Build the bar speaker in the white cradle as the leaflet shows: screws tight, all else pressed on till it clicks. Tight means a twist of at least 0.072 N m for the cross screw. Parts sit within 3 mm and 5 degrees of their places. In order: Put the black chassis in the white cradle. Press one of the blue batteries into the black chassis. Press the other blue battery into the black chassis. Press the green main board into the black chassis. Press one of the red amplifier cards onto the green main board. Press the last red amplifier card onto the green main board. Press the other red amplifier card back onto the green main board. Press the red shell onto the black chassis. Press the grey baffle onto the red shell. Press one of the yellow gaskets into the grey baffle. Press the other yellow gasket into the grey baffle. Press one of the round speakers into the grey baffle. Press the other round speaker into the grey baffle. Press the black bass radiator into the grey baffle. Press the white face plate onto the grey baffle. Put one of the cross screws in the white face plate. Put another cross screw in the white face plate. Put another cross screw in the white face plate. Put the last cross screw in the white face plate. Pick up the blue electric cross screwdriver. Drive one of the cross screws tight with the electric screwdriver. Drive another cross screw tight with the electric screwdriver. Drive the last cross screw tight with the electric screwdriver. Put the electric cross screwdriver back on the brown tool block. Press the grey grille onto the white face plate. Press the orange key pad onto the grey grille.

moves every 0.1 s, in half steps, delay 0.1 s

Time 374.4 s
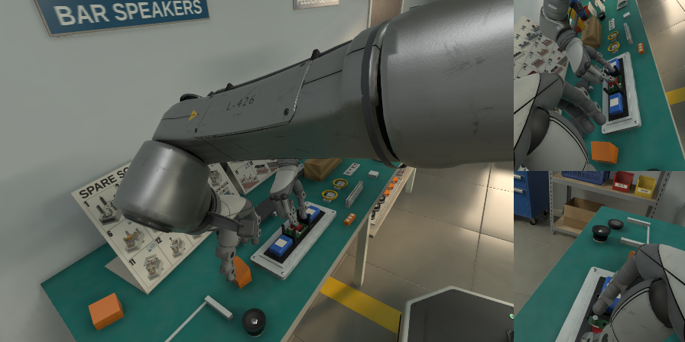C530 R513623400529591472435497424012t515531634i516570636m507547581r489543572e592562471 L481586335501600500470500405066t512490634i526408635m507408635r489456571e542504275

R503494500506498505500
R503494500505500507500
R503492500505500507500
R503494500505500507500
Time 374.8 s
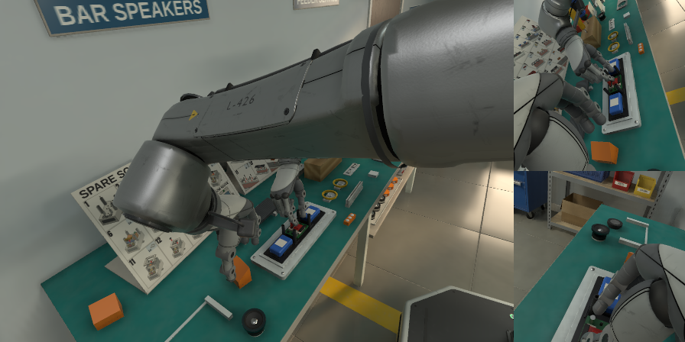C530 R513622400525594476436497423012t515531634i516570636m507547581r490543572e592561472 L481586335501600500470500405066t512490634i526408635m507408635r489456571e542504275

R504494501508500507500
R504494501508500507500
R503492500505500507500
R503494500505500507500
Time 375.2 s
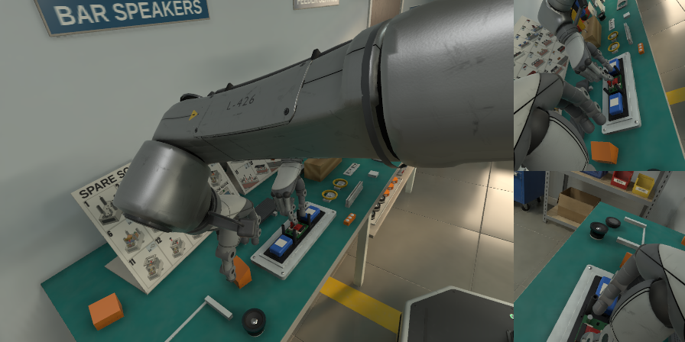C530 R513621401521596480436498423012t515531634i516570636m507547581r490543572e593560474 L481586336501600500470500405066t512490634i526408635m507408635r489456571e542504275

R503494500506500505500
R502494501506500505500
R503494503505500507500
R504494501505500507500
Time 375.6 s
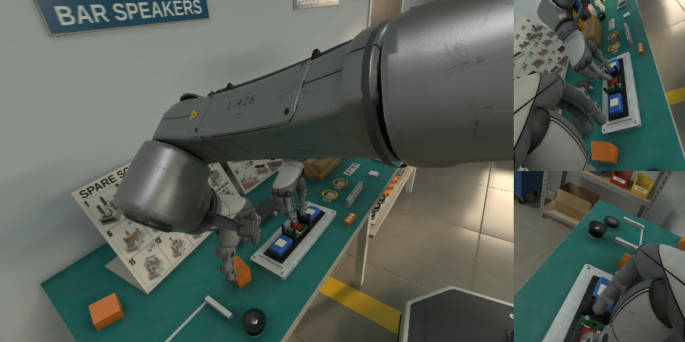C530 R512620401517597484436499423012t515531634i516570636m507547581r490543572e593559475 L481586335501600500470500405066t512490634i526408635m507408635r489456571e542504275

R504494501506498505500
R503494500506498505500
R503494500506500508500
R503494500505500507500
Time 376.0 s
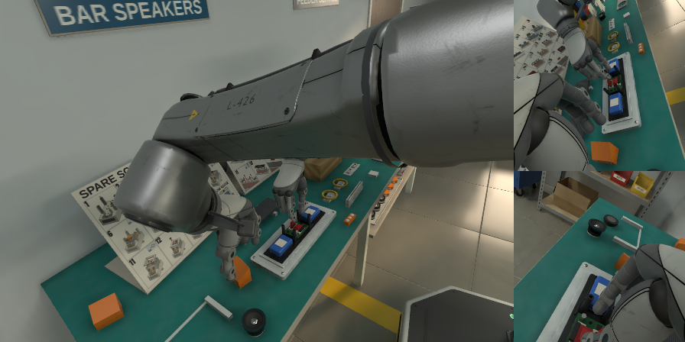C530 R512620401512599489437499423012t515531634i516570636m507547581r490543572e593558476 L481586336500600500470500405066t512490634i526408635m507408635r489456571e542504275

R504494501506500505500e496490499
R504494501506500505500e496488499
R503494500505500507500
R503496500505500507500
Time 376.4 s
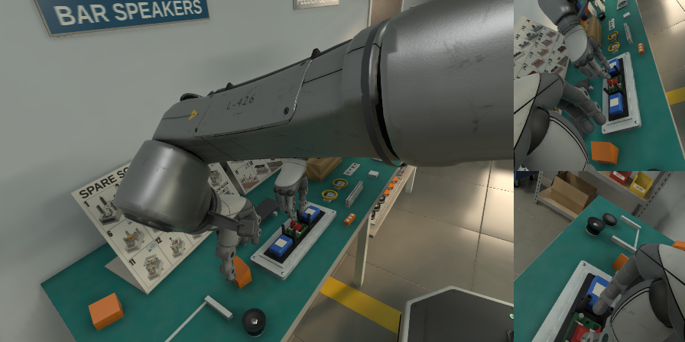C530 R512619401508599493437499423012t515531634i516570636m507547581r489543572e593556477 L481586336500600500470500405066t512490634i526408635m507408635r489456571e542504275

R503496500508500507500
R502494501508500507500
R503494500505500507500
R504494501505500507500
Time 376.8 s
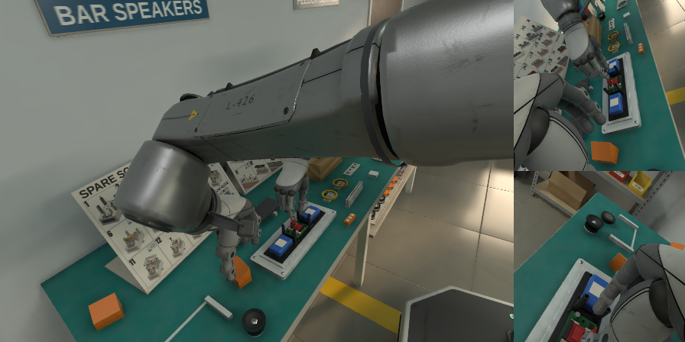C530 R512618401503600498437500423012t515531634i516570636m507547581r489543572e593555478 L481586336501600500470500405066t512490634i526408635m507408635r489456571e542504275

R504496501506500505500
R503496500
hold
hold
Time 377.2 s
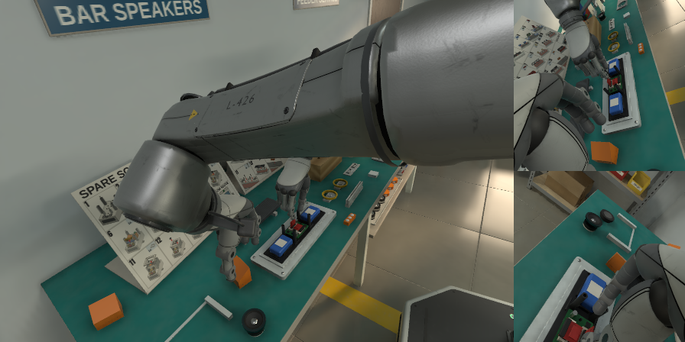C530 R512618402500600500437500423012t515531634i516570636m507547581r489543572e593555478 L481586336500600500470500405066t512490634i526408635m507408635r489456571e542504275

hold
hold
hold
R502500501
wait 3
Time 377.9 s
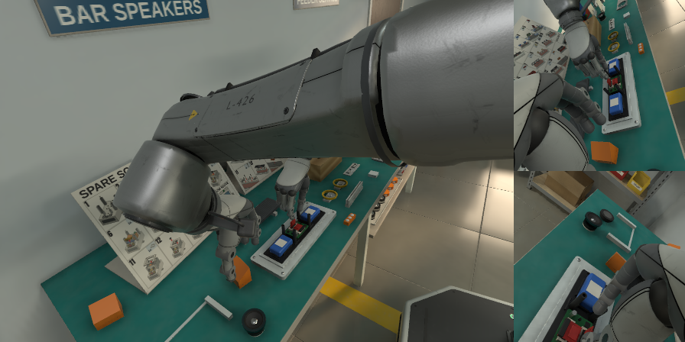C530 R511618402500600500437500423012t515530634i516571636m507547581r490543572e593555478 L481586336500600500470500405066t512490634i526408635m507408635r489456571e542504275

Rt500499500i500502500
Rt498491502i499512502
Rt496476502i499527501
Rt495469500i500534499
Rt496470497i501528497
Rt497481497
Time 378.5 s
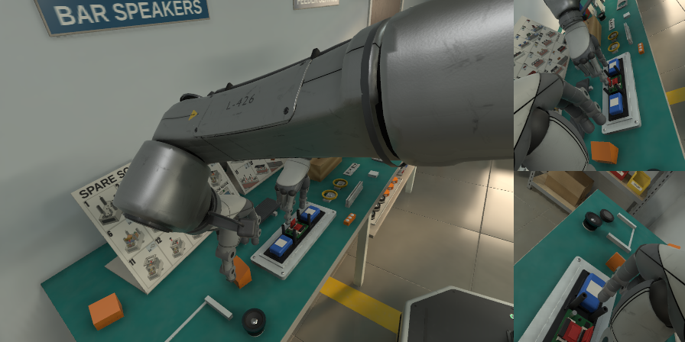C530 R511618402500600500437500423056t511504636i516603637m507547581r489543572e593555478 L481586336500600500470500405066t512490634i526408635m507408635r489456571e542504275

hold
hold
hold
Rt501506501i500497501
R503500500t501509501i499494501
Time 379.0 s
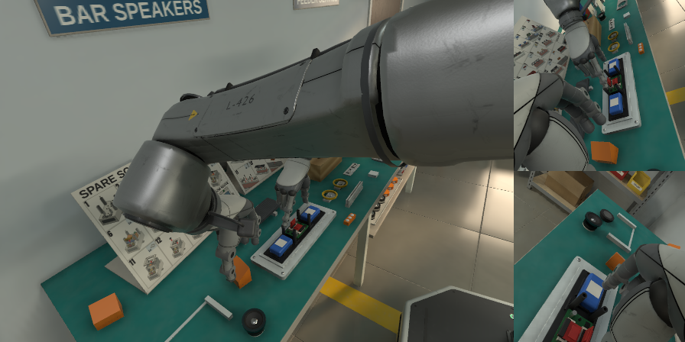C530 R511618402500600500437500423071t509491633i517609635m507547581r489543572e593555478 L481586336500600500470500405066t512490634i526408635m507408635r489456571e542504275

R503502500t502511500i500491500
R503504500t502510500i500490500
R504504501t502510499i500491499
R504504501t502510495i500491496
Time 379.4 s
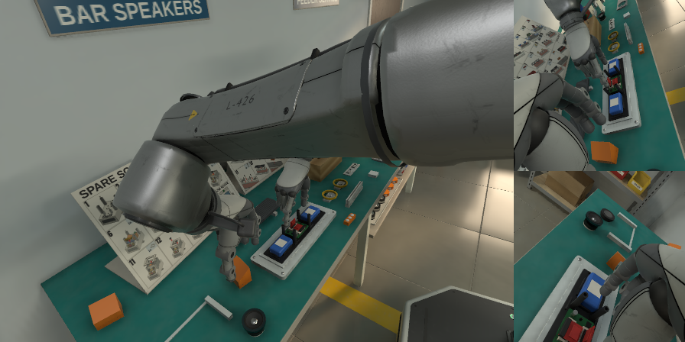C530 R511619401500600500437500423050t511505634i516596636m507547581r490543572e593556478 L481586336500600500470500405066t512490634i526408635m507408635r489456571e542504275

Rt503510492i500491492
R502500501t503509490i500491490
R502500501t502509493i500491492
Rt502509497i501491496
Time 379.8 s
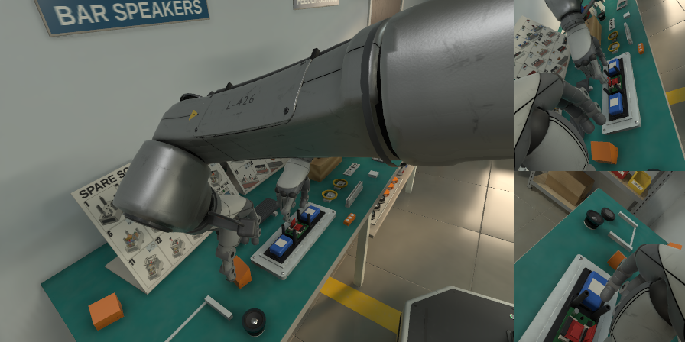C530 R511620402500600500437500423030t514519623i516583625m507547581r490543572e593556478 L481586336500600500470500405066t512490634i526408635m507408635r489456571e542504275

Rt499500502i500498500m500500499
Rt500508500i501491497m500500497r500500497
Rt499495500i500497499m499500500r499500500
Rt500499498i500498500
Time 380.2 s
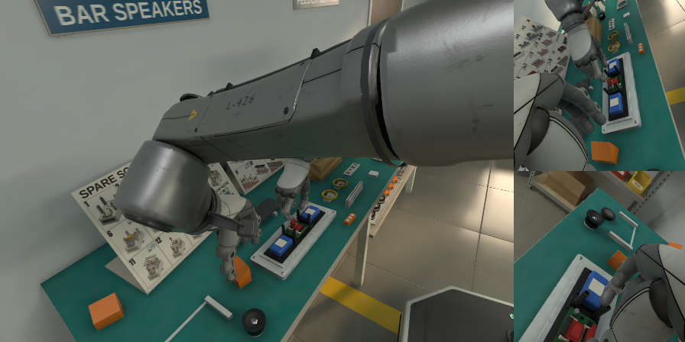C530 R511620402500600500437500423021t515524624i517574622m507547579r489543570e593556478 L481586336500600500470500405066t512490634i526408635m507408635r489456571e542504275

Rt500498498m500500501r500500501
Rt501502499
Rt501504500
Rt500508499i501492498m500500499r500500499
Rt500501500i500499500r500500499
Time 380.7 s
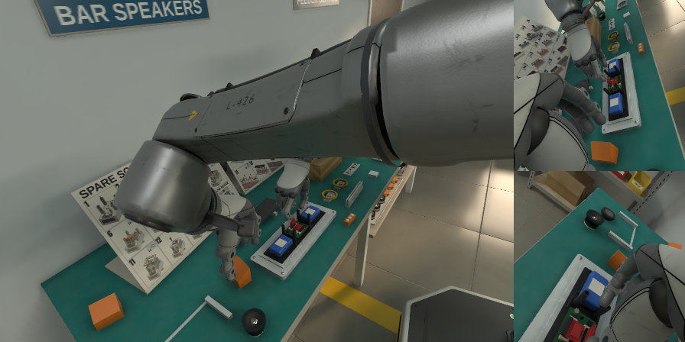C530 R511620402500600500437500423019t515525622i517574623m507547580r489543571e593556478 L481586336500600500470500405066t512490634i526408635m507408635r489456571e542504275

Rt500501500i500502500m500500501r500500501
Rm500500501r500500501
hold
hold
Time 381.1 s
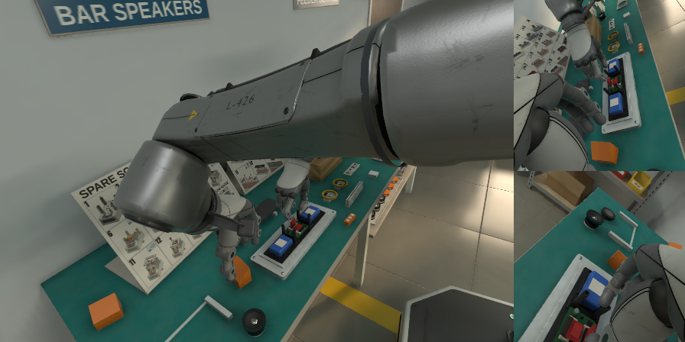C530 R511620402500600500437500423020t516526622i517576623m507547580r489543571e593556478 L481586336500600500470500405066t512490634i526408635m507408635r489456571e542504275

R503500500500500503500
R503502500502500504500
R504502498503502503500
R504504498503502503500
R504506498503502505500
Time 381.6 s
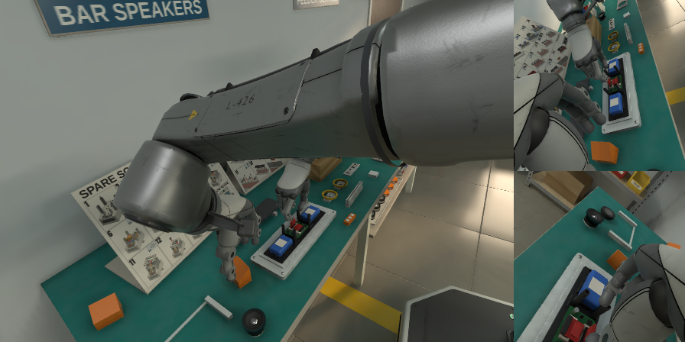C530 R511621401498600502436500423020t516526622i517576623m507547580r489543571e594557478 L481586336500600500470500405066t512490634i526408635m507408635r489456571e542504275

R503506500505502507500
R503506500503502505500
R504506498503502505500
R504506498503502505500
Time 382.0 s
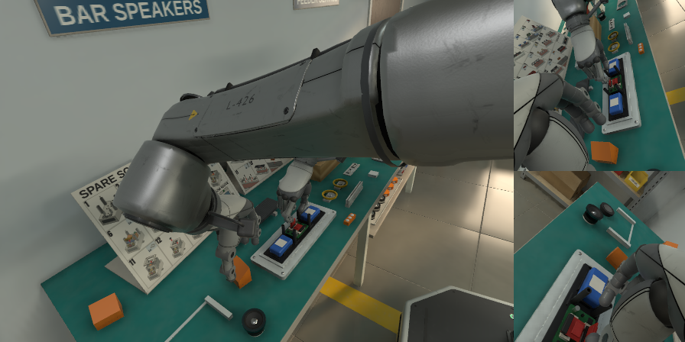C530 R511622401495600504435500424020t516526622i517576623m507547580r489543571e595560477 L481586336500600500470500405066t512490634i526408635m507408635r489456571e542504275

R503506500503502505500
R503506500503502505500
R501508498505502504500
R503512500
